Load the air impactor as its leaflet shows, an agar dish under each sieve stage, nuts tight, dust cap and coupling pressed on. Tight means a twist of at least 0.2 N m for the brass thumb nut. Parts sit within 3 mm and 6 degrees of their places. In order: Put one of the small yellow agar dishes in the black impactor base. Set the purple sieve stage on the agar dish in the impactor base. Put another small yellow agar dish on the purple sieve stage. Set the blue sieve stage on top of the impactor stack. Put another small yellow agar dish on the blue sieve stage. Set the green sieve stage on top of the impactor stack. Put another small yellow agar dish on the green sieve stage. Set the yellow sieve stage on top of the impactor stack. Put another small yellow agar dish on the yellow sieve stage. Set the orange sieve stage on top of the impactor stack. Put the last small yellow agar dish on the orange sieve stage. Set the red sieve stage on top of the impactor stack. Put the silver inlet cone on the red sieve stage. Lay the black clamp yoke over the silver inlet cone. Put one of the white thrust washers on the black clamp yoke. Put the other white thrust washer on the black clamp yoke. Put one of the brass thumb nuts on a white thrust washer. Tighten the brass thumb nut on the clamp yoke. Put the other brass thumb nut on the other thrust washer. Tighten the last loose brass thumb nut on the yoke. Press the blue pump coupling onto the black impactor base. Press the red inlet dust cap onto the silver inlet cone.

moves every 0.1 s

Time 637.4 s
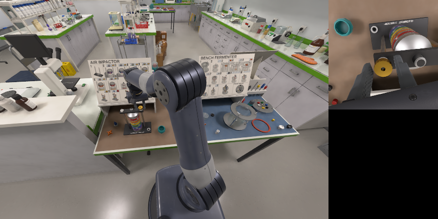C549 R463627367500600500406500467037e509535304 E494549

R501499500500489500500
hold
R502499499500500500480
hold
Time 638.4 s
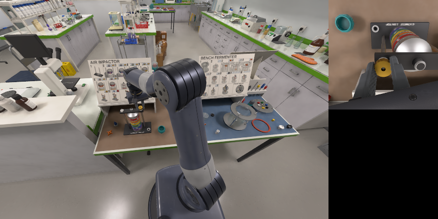C549 R463627367500600500407500463024e509535304 E494549

R501499500501523500500
R501499500501546500500
R501499500501555500500
R501500500501556500500
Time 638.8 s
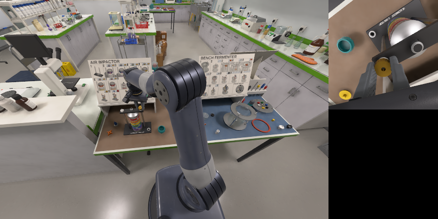C549 R463627367500600500404500527024e509535304 E494549

R502500500501555500500
R502500500500554500500
R502500499500555500500
R502500499500555500500
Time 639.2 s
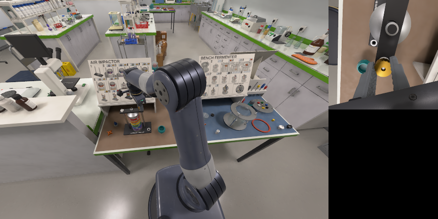C549 R463627367500600500454500589024e509535304 E494549

R502500499500556500500
R502500499500556500500
R502500499500555500500
R502500499500555500500
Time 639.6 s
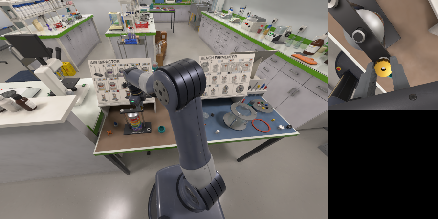C549 R463627367500600500535500594024e509535304 E494549

R502500498500554500500
R502500498500555500500
R502500498500555500500
R502500498500556500500
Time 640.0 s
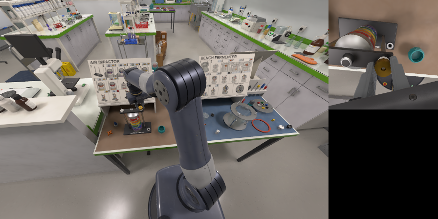C549 R463627367500600500592500538024e509535304 E494549

R502500498500555500500
R502500498500555500500
R502500498500555500500
R502500498500555500500
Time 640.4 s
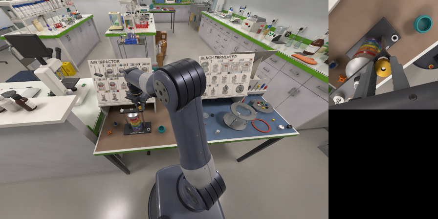C549 R463627367500600500591500458024e509535304 E494549

R501500498500555500500
R501500498500555500500
R501500498500554500500
R501500499500556500500
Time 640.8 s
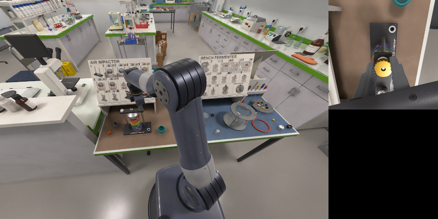C549 R463627367500600500530500405024e509535304 E494549

R501500499500556500500
R501500499500555500500
R501500499500554500500
R501500499500551500515
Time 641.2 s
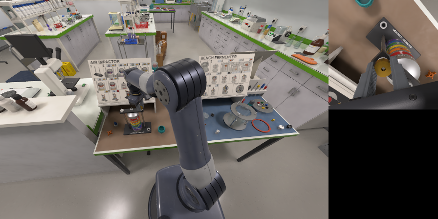C549 R463627367500600500450500413024e509535304 E494549

R501500499500533500513
hold
R501499499
hold
hold
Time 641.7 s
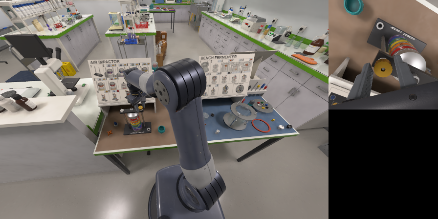C549 R463628367500600500435500424037e509535304 E494549

R501499500500477500500
R501499500500454500500
R501500500500446500500
R501500499500445500500
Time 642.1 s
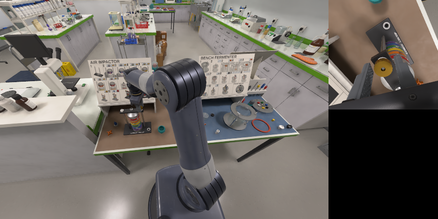C549 R463628367500600500494500400037e509535304 E494549

R501499499500445500500
R501499500500445500500
R501499500500445500500
R501499499500445500500
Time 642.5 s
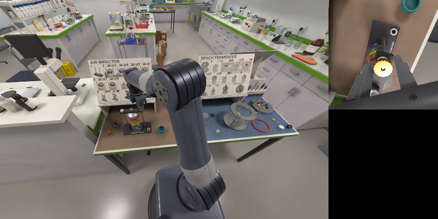C549 R463628367500600500569500428037e509535304 E494549

R501499499499445500500
R501500499499444500500
R501500499500445500500
R501500499500445500500
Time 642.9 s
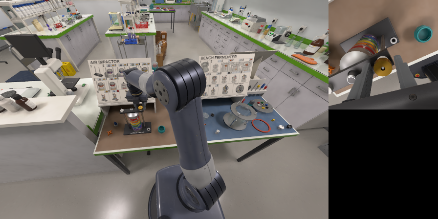C549 R463628367500600500600500502037e508535304 E494549

R501499499500445500500
R501499500500445500500
R501499500500445500500
R501499500500445500500
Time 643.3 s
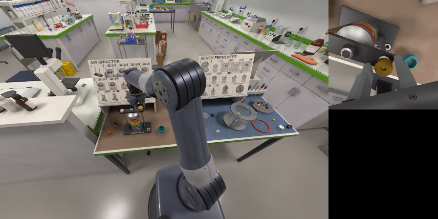C549 R463628367500600500566500575037e508535304 E494549

R501499499500445500500
R501499499500444500500
R501499499500444500500
R501499500500445500500
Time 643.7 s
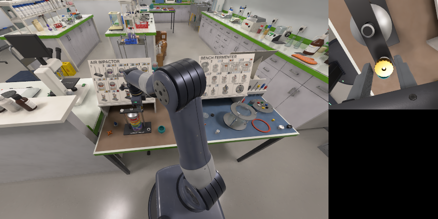C549 R463628367500600500489500599037e509535304 E494549

R501499500500445500500
R501500499500445500500
R501500499500445500500
R501499499500445500500
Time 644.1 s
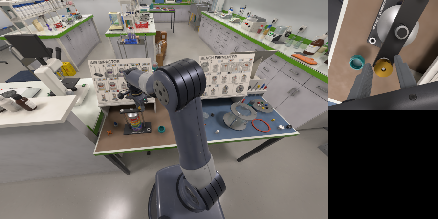C549 R463628367500600500420500559037e508535304 E494549

R502499500500444500500
R502499500500445500500
R501499499500445500500
R500499499500449500500
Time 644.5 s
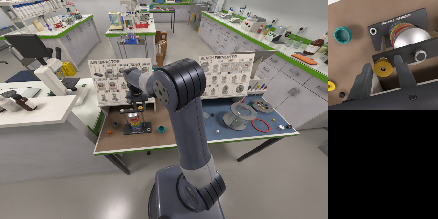C549 R463628367500600500402500482037e508535304 E494549

R501499499500467500500
hold
hold
R501500500500500500480
hold
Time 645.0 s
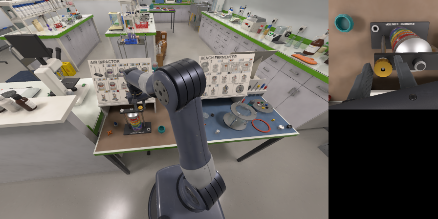C549 R463628367500600500407500463037e508535304 E494549

hold
R501499499
hold
hold
hold
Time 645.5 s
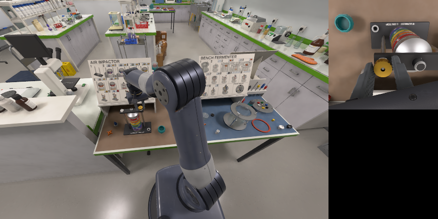C549 R463628367501600500407501463027e508535304 E494549

hold
hold
hold
R501499499500523501500
R501499499500545501500
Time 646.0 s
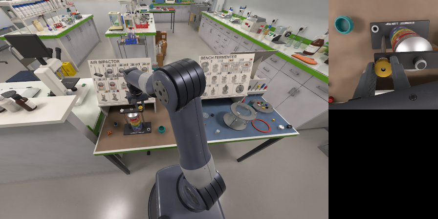C549 R463628367501600500406500466025e508535304 E494549

R501499499500553500500
R501499499500552500500
R502499500500554500500
R502499500500554500500
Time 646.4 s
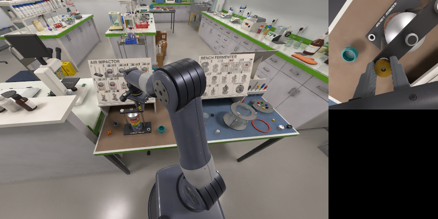C549 R463628367500600500415500552024e509535304 E494549

R502499500500553500500
R502499499500553500500
R502499499500553500500
R502499499500554500500
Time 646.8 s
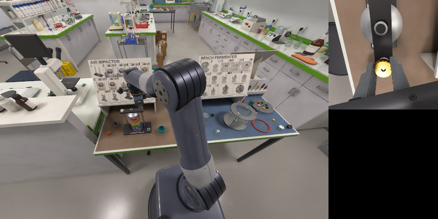C549 R463628367500600500478500598024e509535304 E494549

R502499499500553500500
R503500499500553500500
R503500499500553500500
R503500498500553500500
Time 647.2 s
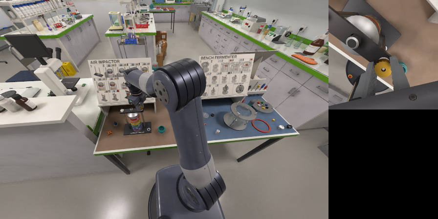C549 R463628367500600500554500584024e509535304 E494549

R503500498500554500500
R502500498500553500500
R502500498500553500500
R502500497500553500500
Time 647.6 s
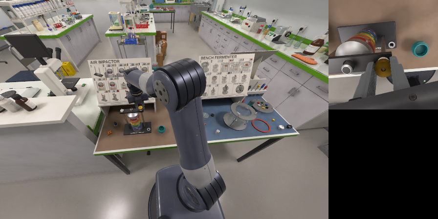C549 R463628367500600500596500529024e509535304 E494549

R502500497500553500500
R502500498500549500500
R502500498500531500500
R502500498500512500500
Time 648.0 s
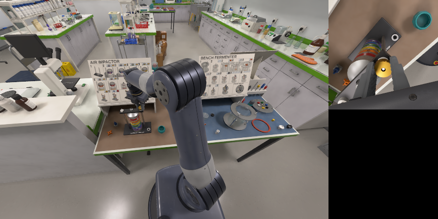C549 R463628367500600501590500456024e509535304 E494549

hold
hold
R501500498499507500500
R501500498499513500500
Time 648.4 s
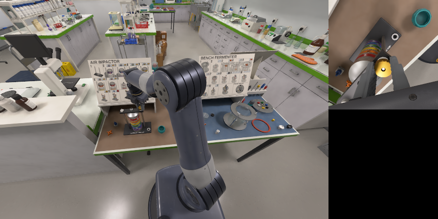C549 R463628367500600500587500451024e509535304 E494549

R501500498500510500500
R501500498500504500515
hold
hold
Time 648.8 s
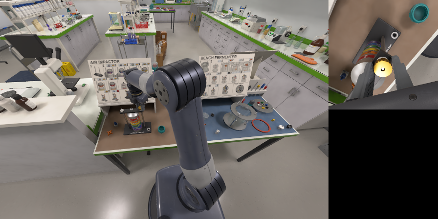C549 R463628367500600500582500443035e509535304 E494549

hold
hold
hold
R502486499
R504473499
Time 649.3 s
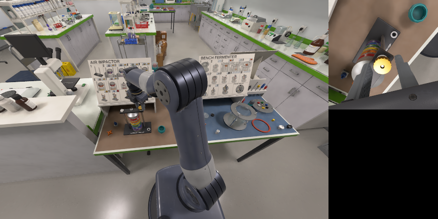C549 R464624367500600500582500443039e509535303 E494549

R514464495
R525463490
R538473484
R546487481
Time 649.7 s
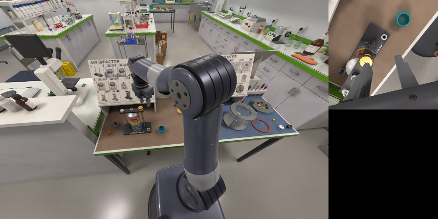C549 R476612362500600500582500443039e517529295 E494549

R550497480
R549502481
R549504481
R550505480
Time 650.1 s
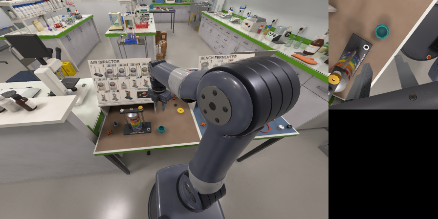C549 R497613354500600500582500443039e528524283 E494549

R549505480
R548506480500499499500
R548507480
R548508480
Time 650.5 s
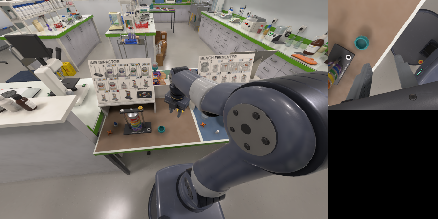C549 R518616345500600500583500444039e534523271 E494549

R548508480
R548508480
R550507480
R549506481
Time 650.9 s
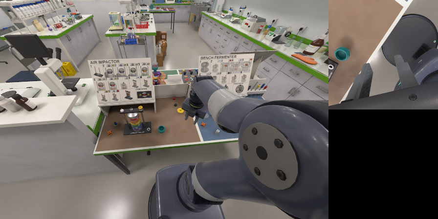C549 R539619336500600501583501444039e535523261 E494549

R550506481
R550507481
R551507480
R551506480
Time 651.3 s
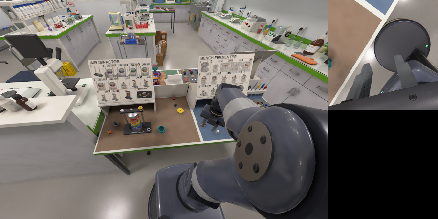C549 R560622328500600501583501444039e532523258 E494549

R549506482
R545507485499499499500
R536505489
R524503492
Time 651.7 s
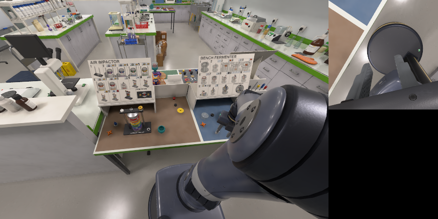C549 R577624321500600500583501445039e532523263 E494549

R513501496
hold
hold
hold
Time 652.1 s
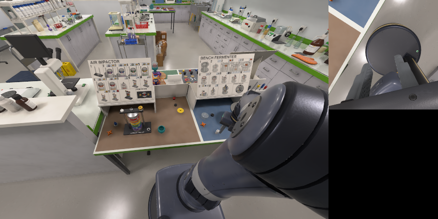C549 R579625321500600500583500445039e533523264 E494549

hold
hold
R499500501
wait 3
B500499500
